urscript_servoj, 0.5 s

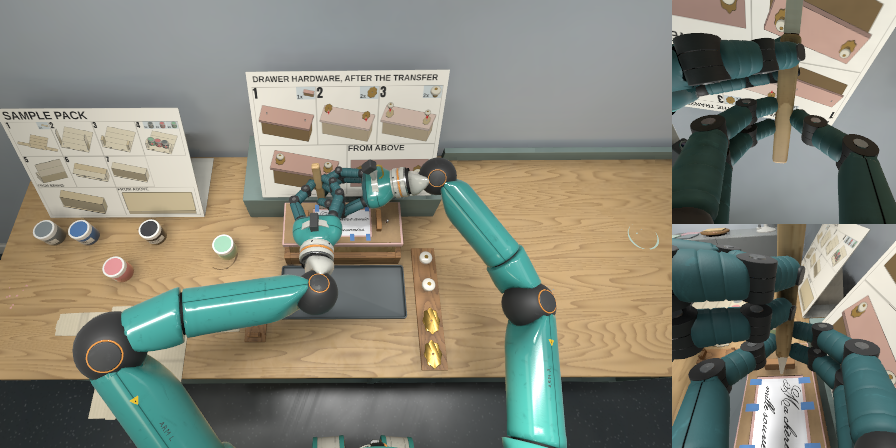R joints 115 40 -51 59 131 -60 36, 644 105 239, -1 95 -32, 100 1 0, 8, tips 0 -13 144, 12 12 144, -12 11 145. L joints 154 67 -103 121 -142 76 -162, 639 114 290, 98 1 -20, -3 99 -11, 10, tips 0 13 144, 12 -13 146, -12 -14 146. Torso joints 332. Base. Camera 248 78 956, 42 0 -91, 0 -100 0
servoj([2.0085, 0.6895, -0.8838, 1.0334, 2.2889, -1.0518, 0.6340]) # right
rq_move(239) # right
set_thumb([0.000, -0.013, 0.144]) # right
set_index([0.012, 0.012, 0.144]) # right
set_middle([-0.012, 0.011, 0.145]) # right
servoj([2.6852, 1.1775, -1.7964, 2.1191, -2.4861, 1.3183, -2.8361]) # left
rq_move(236) # left
set_thumb([0.000, 0.013, 0.144]) # left
set_index([0.012, -0.013, 0.146]) # left
set_middle([-0.012, -0.014, 0.146]) # left
set_torso([0.332])
set_base([0.000, 0.000, 0.0000])

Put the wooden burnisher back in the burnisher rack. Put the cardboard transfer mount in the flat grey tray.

servoj([2.1809, 0.7042, -0.9273, 0.9758, 2.2405, -1.1826, 0.7698]) # right
rq_move(255) # right
set_thumb([0.000, 0.008, 0.133]) # right
set_index([0.012, -0.010, 0.133]) # right
set_middle([-0.012, -0.006, 0.137]) # right
servoj([2.7709, 1.2177, -1.7354, 2.0822, -2.3497, 1.2859, -2.8415]) # left
rq_move(255) # left
set_thumb([0.000, -0.011, 0.131]) # left
set_index([0.012, 0.009, 0.135]) # left
set_middle([-0.012, 0.008, 0.135]) # left
set_torso([0.333])
set_base([0.000, 0.000, -0.0001])
